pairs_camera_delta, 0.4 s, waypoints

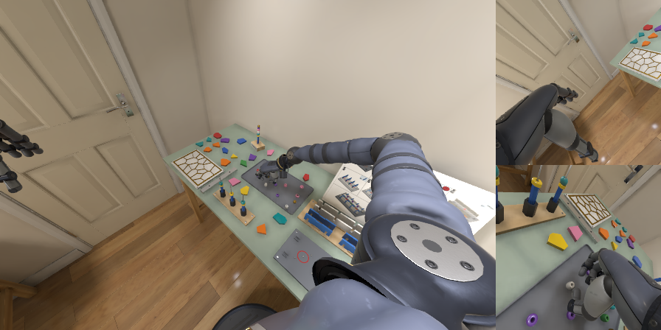R 92 82 826, 0 73 69, -91 -28 30, 13, tips 17 27 106, 17 66 108, 6 43 74, -10 40 66, -22 39 59. L -441 2 326, 0 73 69, 51 59 -62, 96, tips 15 12 123, 21 -106 124, 4 -106 125, -13 -107 122, -28 -104 102. Base. Head -31 44. Camera 664, 0 -73 -69

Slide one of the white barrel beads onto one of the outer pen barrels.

R: position x=-1 y=+24 z=+23 grip=-1 thumb thumb_x=+0 thumb_y=+0 thumb_z=+0 index index_x=+0 index_y=-1 index_z=+0 middle middle_x=+0 middle_y=+0 middle_z=+0 ring ring_x=+0 ring_y=+0 ring_z=+0 little little_x=+0 little_y=+0 little_z=+0 | L: position x=+0 y=+0 z=+0 | base forward=+0 left=+0 turn_left=+0.0 | head pan=+0.1 tilt=+0.1
